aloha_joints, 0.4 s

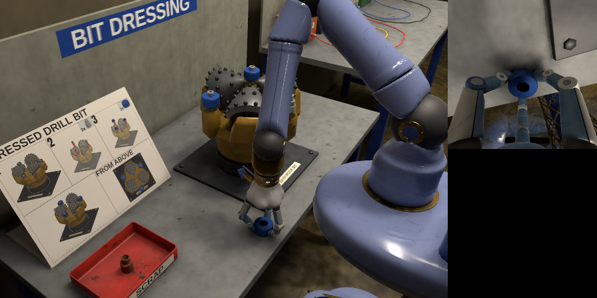R joints 12 46 33 138 -87 24 -118, 338 99 20, 0 0 -100, -80 -60 0, 42, tips 0 -28 147, 25 15 146, -25 15 147. Torso joints 516. Base. Camera 65 785 758, 41 -72 -56, -87 -49 0
[0.206, 0.807, 0.581, 2.401, -1.517, 0.412, -2.055, 0.29, 0.000, -0.028, 0.147, 0.025, 0.015, 0.146, -0.025, 0.015, 0.147, 0.516, 0.000, 0.000, 0.000]

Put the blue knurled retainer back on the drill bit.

[0.297, 0.696, 0.697, 2.432, -1.274, 0.450, -2.269, 0.19, 0.000, -0.011, 0.140, 0.006, 0.004, 0.138, -0.005, 0.003, 0.138, 0.516, 0.000, 0.000, 0.000]
